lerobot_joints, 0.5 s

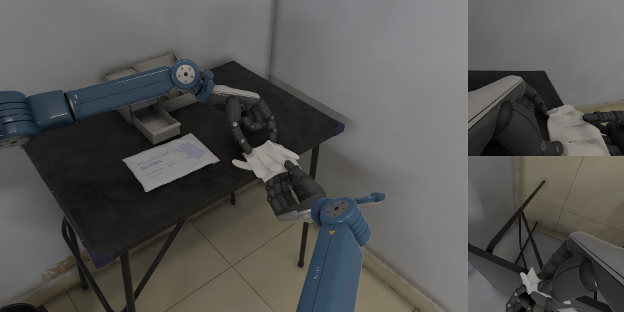R joints 39 13 -43 64 -92 49 -62, 868 104 1, 32 93 17, 0 17 -98, 0, tips 19 56 177, 28 74 179, 6 74 178, -17 70 172, -39 73 155. L joints 35 35 -30 76 75 -49 19, 872 228 19, -2 -70 -72, -100 2 1, 45, tips 24 -21 177, 22 -111 178, 9 -62 99, -14 -58 88, -31 -57 80. Torso joints 330. Camera 264 -392 683, 49 59 -64, 78 -63 2
{"right_j1.pos": 38.9, "right_j2.pos": 12.9, "right_j3.pos": -42.5, "right_j4.pos": 63.9, "right_j5.pos": -92.3, "right_j6.pos": 48.9, "right_j7.pos": -62.5, "right_grip.pos": 0, "right_thumb_x.pos": 19.1, "right_thumb_y.pos": 56.2, "right_thumb_z.pos": 177.3, "right_index_x.pos": 28.0, "right_index_y.pos": 74.3, "right_index_z.pos": 179.1, "right_middle_x.pos": 6.0, "right_middle_y.pos": 73.9, "right_middle_z.pos": 177.7, "right_ring_x.pos": -17.3, "right_ring_y.pos": 70.3, "right_ring_z.pos": 172.2, "right_little_x.pos": -38.7, "right_little_y.pos": 72.6, "right_little_z.pos": 154.8, "left_j1.pos": 35.5, "left_j2.pos": 34.6, "left_j3.pos": -29.9, "left_j4.pos": 75.9, "left_j5.pos": 75.5, "left_j6.pos": -49.2, "left_j7.pos": 19.0, "left_grip.pos": 33, "left_thumb_x.pos": 23.6, "left_thumb_y.pos": -20.6, "left_thumb_z.pos": 177.0, "left_index_x.pos": 21.8, "left_index_y.pos": -111.2, "left_index_z.pos": 177.7, "left_middle_x.pos": 8.7, "left_middle_y.pos": -61.7, "left_middle_z.pos": 98.6, "left_ring_x.pos": -14.4, "left_ring_y.pos": -57.6, "left_ring_z.pos": 87.7, "left_little_x.pos": -30.8, "left_little_y.pos": -56.6, "left_little_z.pos": 79.6, "t1.pos": 329.9}

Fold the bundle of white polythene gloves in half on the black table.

{"right_j1.pos": 38.9, "right_j2.pos": 12.9, "right_j3.pos": -42.5, "right_j4.pos": 64.0, "right_j5.pos": -92.4, "right_j6.pos": 48.9, "right_j7.pos": -62.4, "right_grip.pos": 0, "right_thumb_x.pos": 24.5, "right_thumb_y.pos": 88.9, "right_thumb_z.pos": 163.9, "right_index_x.pos": 27.6, "right_index_y.pos": 54.0, "right_index_z.pos": 170.9, "right_middle_x.pos": 6.5, "right_middle_y.pos": 67.0, "right_middle_z.pos": 174.3, "right_ring_x.pos": -17.3, "right_ring_y.pos": 70.6, "right_ring_z.pos": 172.2, "right_little_x.pos": -38.6, "right_little_y.pos": 72.6, "right_little_z.pos": 154.9, "left_j1.pos": 35.6, "left_j2.pos": 34.8, "left_j3.pos": -29.9, "left_j4.pos": 76.5, "left_j5.pos": 75.1, "left_j6.pos": -49.4, "left_j7.pos": 19.7, "left_grip.pos": 31, "left_thumb_x.pos": 21.4, "left_thumb_y.pos": -21.8, "left_thumb_z.pos": 176.9, "left_index_x.pos": 22.0, "left_index_y.pos": -111.5, "left_index_z.pos": 178.0, "left_middle_x.pos": 8.7, "left_middle_y.pos": -61.7, "left_middle_z.pos": 102.5, "left_ring_x.pos": -14.1, "left_ring_y.pos": -57.6, "left_ring_z.pos": 91.4, "left_little_x.pos": -30.2, "left_little_y.pos": -55.8, "left_little_z.pos": 82.7, "t1.pos": 329.7}
